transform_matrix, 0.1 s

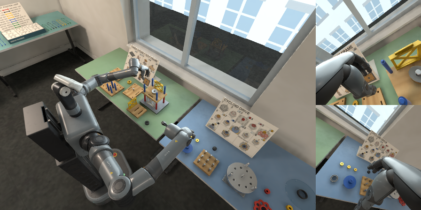R 539 -360 305, 0 0 -100, 100 0 0, 96, tips 17 -13 122, 29 106 123, 6 107 125, -18 107 121. L 642 305 254, 1 -2 -100, -91 -42 0, 36, tips 16 -20 124, 26 -73 124, 6 -73 124, -13 -40 67. Base. Camera 140 -670 1207, 35 52 -78, 85 -52 3
right matrix: 0.000 1.000 -0.001 0.539 1.000 0.000 0.001 -0.360 0.001 -0.001 -1.000 0.305; gripper: 0.096; thumb: 0.017 -0.013 0.122; index: 0.029 0.106 0.123; middle: 0.006 0.107 0.125; ring: -0.018 0.107 0.121
left matrix: 0.418 -0.908 0.009 0.642 -0.908 -0.418 -0.016 0.305 0.018 -0.002 -1.000 0.254; gripper: 0.036; thumb: 0.016 -0.020 0.124; index: 0.026 -0.073 0.124; middle: 0.006 -0.073 0.124; ring: -0.013 -0.040 0.067
base: 0.000 0.000 0.000

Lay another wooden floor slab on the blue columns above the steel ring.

right matrix: 0.000 1.000 0.000 0.539 1.000 0.000 0.000 -0.360 0.000 0.000 -1.000 0.305
left matrix: 0.473 -0.881 0.004 0.616 -0.881 -0.473 -0.009 0.341 0.010 0.000 -1.000 0.225; index: 0.026 -0.072 0.124
